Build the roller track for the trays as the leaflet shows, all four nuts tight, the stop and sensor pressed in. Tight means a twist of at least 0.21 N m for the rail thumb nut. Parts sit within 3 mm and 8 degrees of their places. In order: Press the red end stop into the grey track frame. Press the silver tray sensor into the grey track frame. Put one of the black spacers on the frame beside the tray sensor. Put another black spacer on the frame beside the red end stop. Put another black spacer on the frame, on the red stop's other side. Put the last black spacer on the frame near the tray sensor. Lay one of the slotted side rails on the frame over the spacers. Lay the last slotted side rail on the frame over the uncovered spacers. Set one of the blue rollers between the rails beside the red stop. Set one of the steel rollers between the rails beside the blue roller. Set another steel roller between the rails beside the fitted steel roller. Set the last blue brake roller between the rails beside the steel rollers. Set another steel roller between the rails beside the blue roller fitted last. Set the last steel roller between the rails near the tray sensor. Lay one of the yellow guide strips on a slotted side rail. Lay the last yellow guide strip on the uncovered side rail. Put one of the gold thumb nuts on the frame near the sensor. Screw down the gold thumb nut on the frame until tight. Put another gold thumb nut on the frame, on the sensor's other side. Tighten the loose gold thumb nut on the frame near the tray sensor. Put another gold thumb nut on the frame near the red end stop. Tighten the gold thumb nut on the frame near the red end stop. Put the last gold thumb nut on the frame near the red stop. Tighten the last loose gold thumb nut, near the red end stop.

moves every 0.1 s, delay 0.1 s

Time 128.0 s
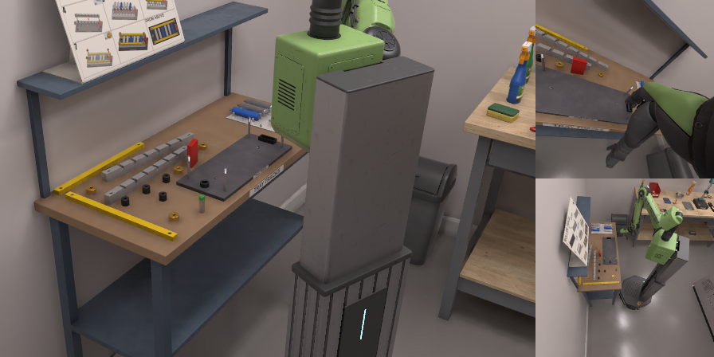C529 R531699692500600500440500580096t515488623i521606624m504606625r487607622e571585691

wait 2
Ri501500500r500489501
Ri502500500m501500500r500458494
Ri502500500m502500500r502437467
Rm502500500r503451448
Rr502480458
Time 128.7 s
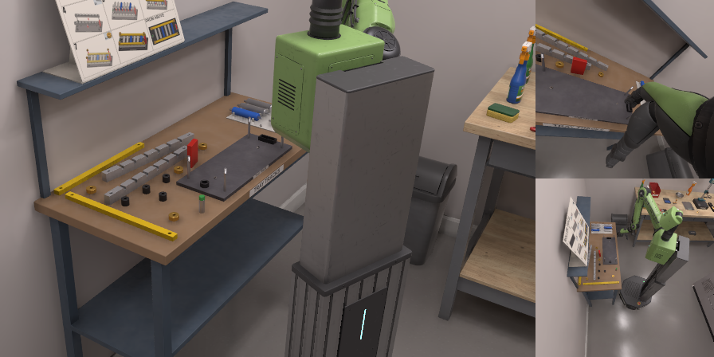C529 R531699692500600500440500580096t515488623i523605624m505606625r489549601e571585691

Rr501497480
Rr500499493
Rr500500495
hold
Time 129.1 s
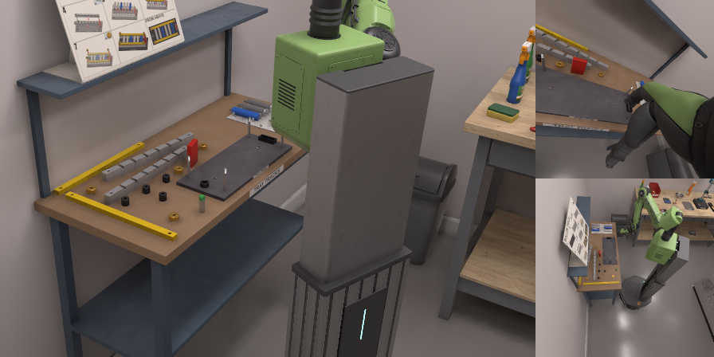C529 R531699692500600500440500580096t515488623i523606624m506606625r490539568e571585691

hold
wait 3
B500500503
B501500511
B501500524
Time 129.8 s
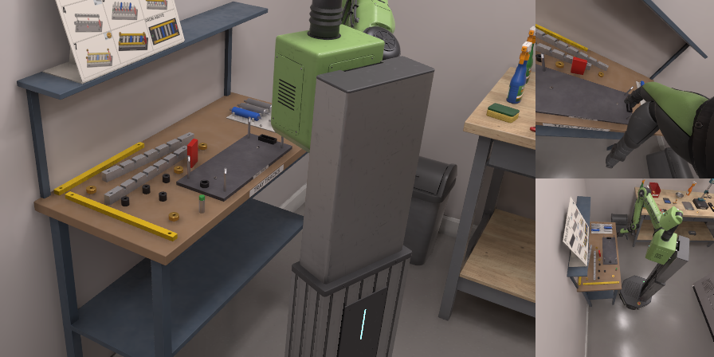C529 R530699692500600500440500580096t515488623i523606624m506606625r490540566e569585691

R498501500 B502500537
B502500548
B503500558
B503500565
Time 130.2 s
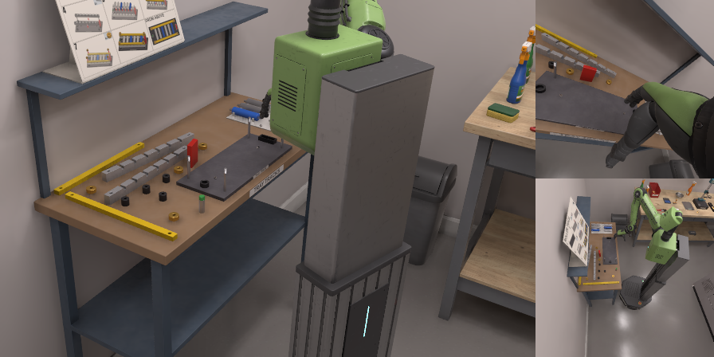C529 R516699690500600500431500572096t515488623i523606624m506606625r490540566e552585694

B504500572
B504500576
R499499499 B504500578
B504500578
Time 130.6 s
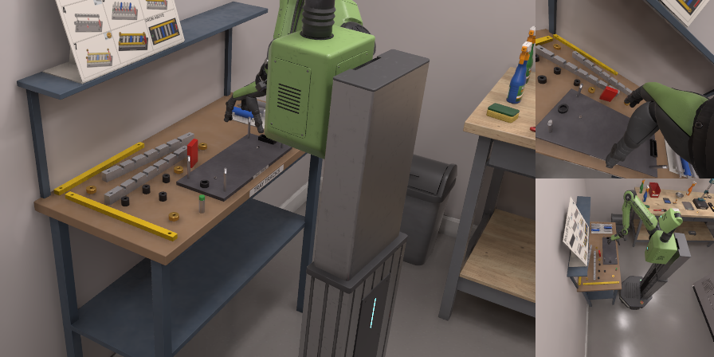C529 R490699683500600500417500556096t515488623i523606624m506606625r490540566e524584693

B504500575
B503500571
B503500565
B503500557
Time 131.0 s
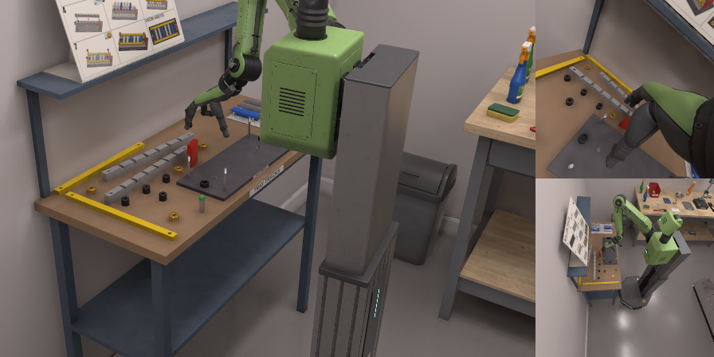C529 R467699669500600500407500536096t515488623i523606624m506606625r490540566e498584687

B503500547
B502500536
R501500501 B501500523
B500500510
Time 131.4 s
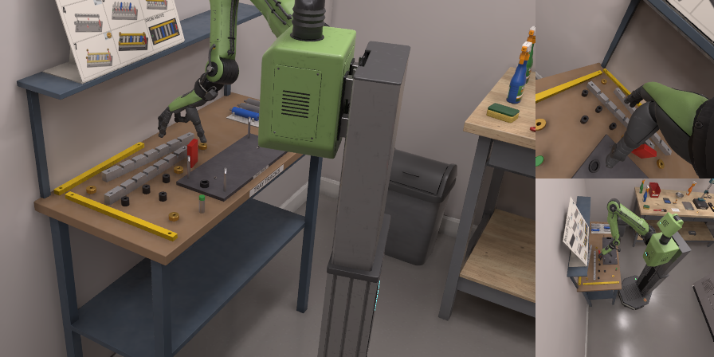C529 R455699658500600500403500524096t515488623i523606624m506606625r490540566e485584682

R502500501
hold
hold
hold
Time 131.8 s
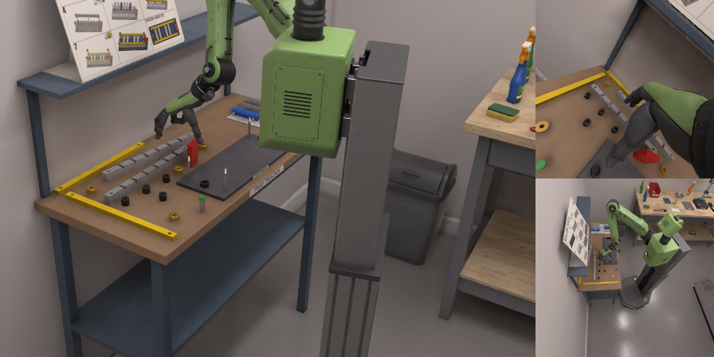C529 R455699658500600500403500523096t515488623i523606624m506606625r490540566e485585682

R498505512500501500500t500502501i500496501m500498500
R497510525501502501500t500510501i500486501m500489500
R498514538501503502500t500511501i500486501m500488500
R499515544501503502500t500513501i501489500m500488500
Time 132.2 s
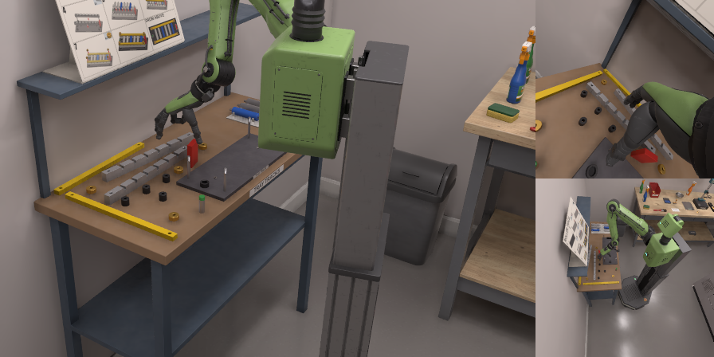C529 R454702665499600501403499525087t515494624i523595626m506599625r490540566e495591692

R502515547501503502500t500512500i501489500m500488500
R504514546502503503500t500512500i500489500m500488500
R508513545503502504500t500511500i500489500m500488500
R511514544503502505500t500511500i500488500m500488500
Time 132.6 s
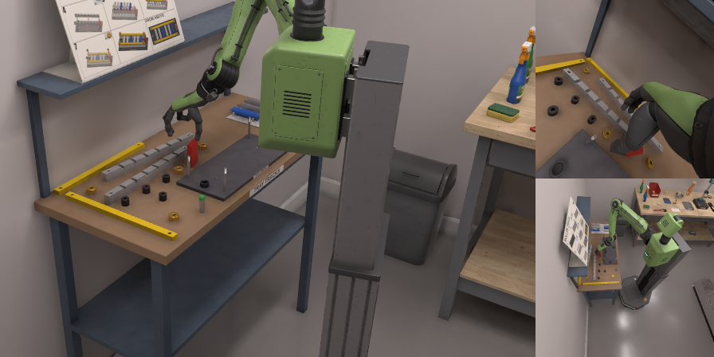C529 R456708685496600503404495529058t515509625i524581626m506584625r490540566e519604705

R512514537502501504500t500510500i500495500m500488500
R511513529501500503500t500509500i500495500m500495500
R507511518500499501500t500503500m500496500
R504509508499499498500i500498500m500499500
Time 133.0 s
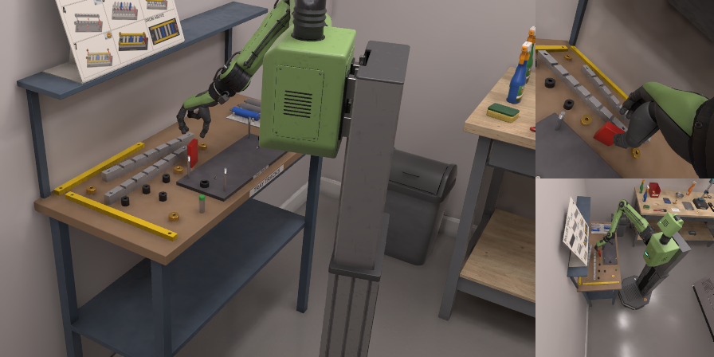C529 R461714700491599505405489530036t515521625i524572626m506572625r490540566e538617707

R501505503498499497500t500504499i500496499m500496499
R500503500498499498500t500502500i500499500m500499500
R500502500499500499500
hold
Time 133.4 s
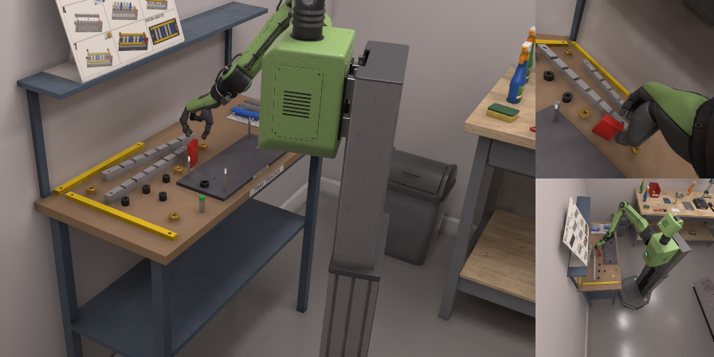C529 R462717701493600502404493528031t515523624i524569625m506569625r490540566e536615707

hold
hold
hold
R497500498499500497500
R494500496498500495500
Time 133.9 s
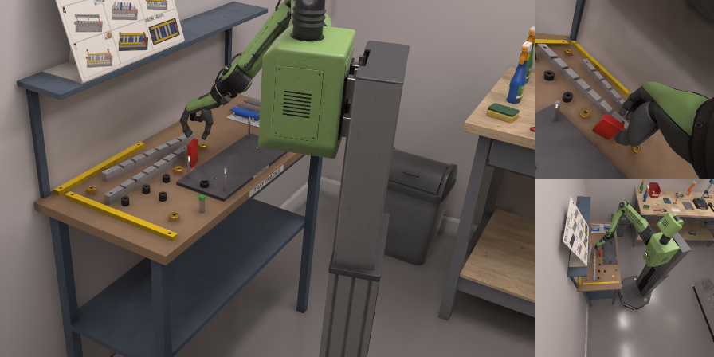C529 R462717701494600502404494529031t515523625i524570626m506570625r490540566e533614707

R493500494499500495500
R494500494499500497500
R497500497500500498500
hold
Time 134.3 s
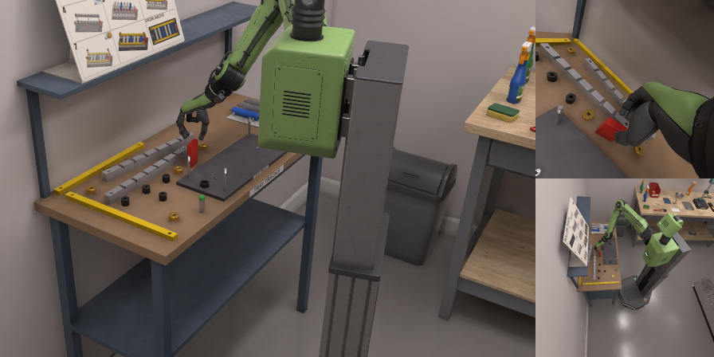C529 R459717699500600500404500528031t515523625i524570626m506570625r490540566e523608706

hold
hold
hold
hold
hold
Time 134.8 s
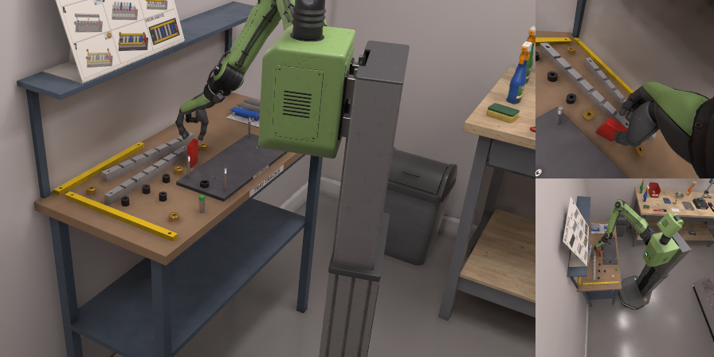C529 R460717699501600500404501529031t515523625i524570626m506570625r490540566e522608706

R499499500
hold
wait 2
R500502499e501503500
R500509499e501510500
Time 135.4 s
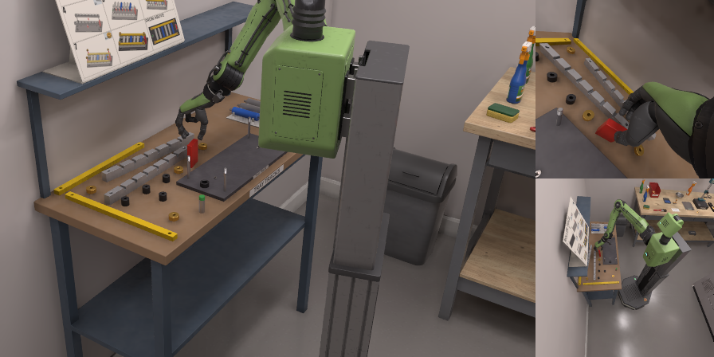C529 R459717699501600500404500529031t515523625i524570626m506570625r490540566e522608706

R500517500e501517500
R500520500e500520500
R500518500e500518500
R500511499e500511500
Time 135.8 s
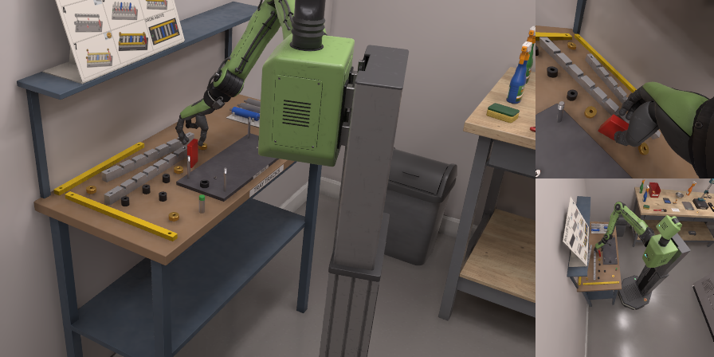C529 R459724699501600500404500529031t515523625i524570626m506570625r490540566e522616706

hold
hold
R500499500
hold
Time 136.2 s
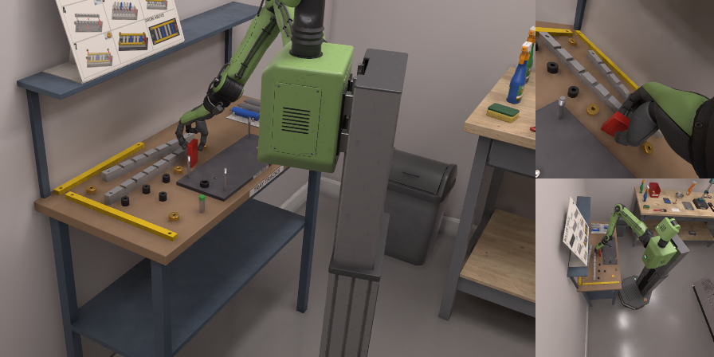C529 R459725699500600500404500529031t515523625i524570626m506570625r490540566e522617706

Rt500501500i500498500m500499500
Rt500505500i500494500m500495500
Rt500506500i500494500
Rt500505500i500493500m500495500
Rt500505500i500494500m500495500
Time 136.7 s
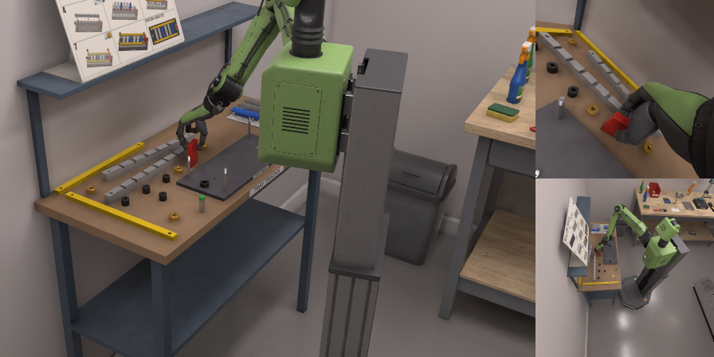C529 R459725699501600500404500529022t515528625i524564626m506565625r490540566e522617706

Rt500505500i500493500m500495500
Rt500505500i500493500m500495500
Rt500500499i500498500m500495500
Ri499499499m500497500
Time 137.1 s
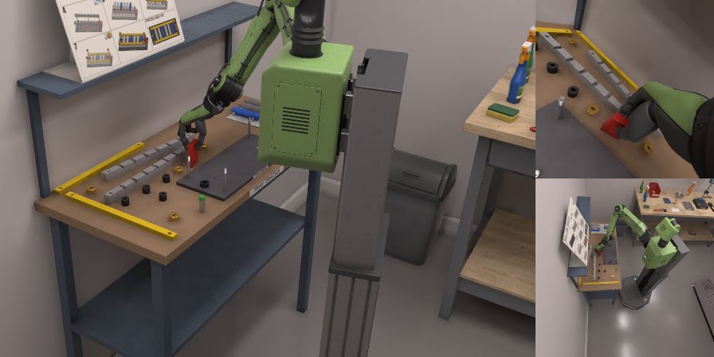C529 R459725699500600500404500529013t515531625i525559627m506560626r490540566e522617706

Rt501514496i498492497m500496498r500500499
Rt502526492i497487495m500492495r500500497
Rt503532488i497484494m499488493
Rt503529488i497483493r500500497
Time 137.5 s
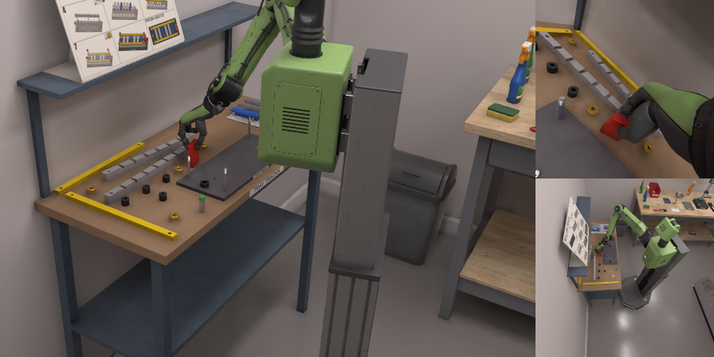C529 R459725699501600500404500529010t515533624i524558626m506559625r490540564e522617706

Rt504528488m499487493r500500497
hold
Rr500500497
hold
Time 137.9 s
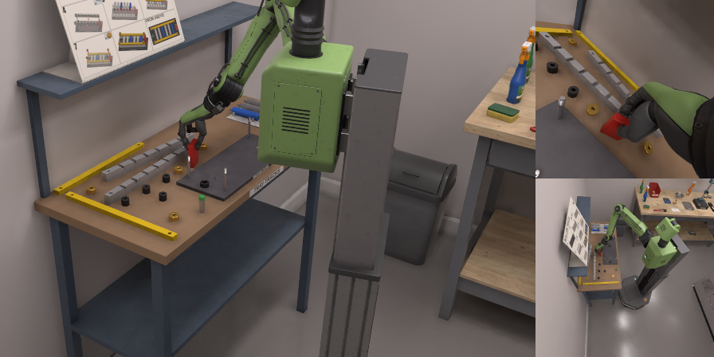C529 R459725699501600500404500529010t515533624i525557626m506559625r490540561e522617706

Rr500501497
R501496500501500503500
R501491500502501507500
R502487499504503510500r500501499
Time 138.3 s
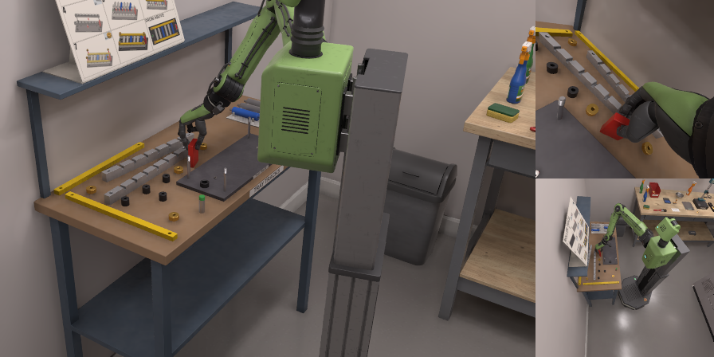C529 R459724699498600501404497529010t515533624i525557626m506559625r490541557e528619707

R502484498505506511500
R501483497505510510500
R500484498503513509500t505528488r500501499
R500486499501513507500
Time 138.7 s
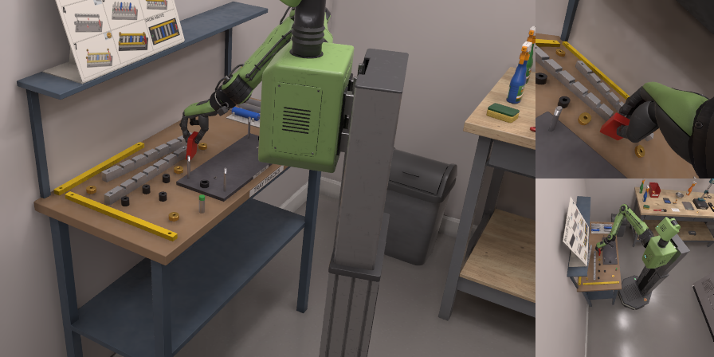C529 R459718699484598510410481539010t515533624i525557626m506559625r490542557e543629707

R501489499501511505500
R501493500501506503500
R501497500
hold
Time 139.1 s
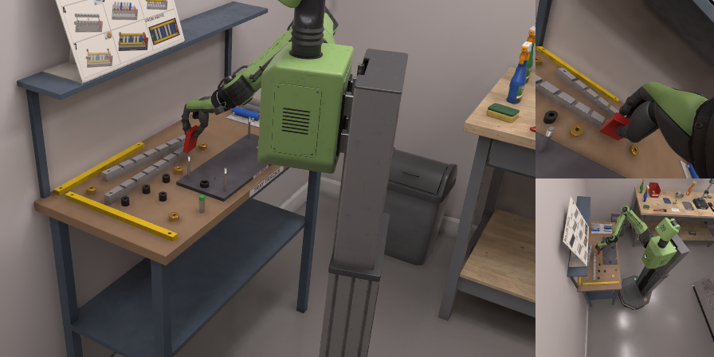C529 R459714699479597514417475550010t515533624i525557626m506559625r490543556e546632707

R500499500500500500500
hold
R500500499
R500499499
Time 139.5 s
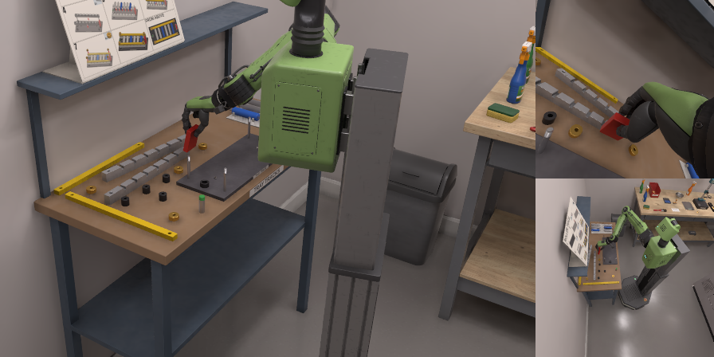C529 R459714699479597514417475550010t515533624i525557626m506559625r490543556e546633707

R500495499e500496500
R500493500e501494500
R500495500
hold
